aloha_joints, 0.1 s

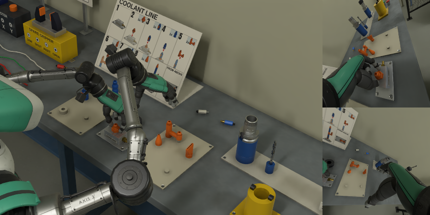R joints 115 19 -67 87 -114 102 -119, 558 -6 277, 0 0 -100, 100 0 0, 96, tips 15 -12 123, 21 106 124, 4 106 125, -13 107 122, -28 104 102. L joints 70 62 -51 110 80 -67 -1, 535 194 55, 0 0 -100, -73 68 0, 13, tips 3 -27 125, 26 -67 126, 7 -43 70, -10 -40 64, -22 -40 57. Torso joints 181. Camera -70 -1083 1249, 41 67 -62, 86 -50 3
[1.217, 1.084, -0.889, 1.928, 1.402, -1.170, -0.014, 0.13, 0.003, -0.027, 0.125, 0.026, -0.067, 0.126, 0.007, -0.043, 0.070, -0.010, -0.040, 0.064, -0.022, -0.040, 0.057, 2.004, 0.331, -1.172, 1.520, -1.987, 1.785, -2.078, 1.00, 0.015, -0.012, 0.123, 0.021, 0.106, 0.124, 0.004, 0.106, 0.125, -0.013, 0.107, 0.122, -0.028, 0.104, 0.102, 0.181]

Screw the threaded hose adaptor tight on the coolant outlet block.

[1.217, 1.084, -0.889, 1.928, 1.401, -1.170, -0.014, 0.18, 0.015, -0.025, 0.124, 0.015, -0.068, 0.126, 0.007, -0.043, 0.070, -0.010, -0.040, 0.063, -0.022, -0.040, 0.057, 2.004, 0.331, -1.172, 1.520, -1.987, 1.785, -2.078, 1.00, 0.015, -0.012, 0.123, 0.021, 0.106, 0.124, 0.004, 0.106, 0.125, -0.013, 0.107, 0.122, -0.028, 0.104, 0.102, 0.181]
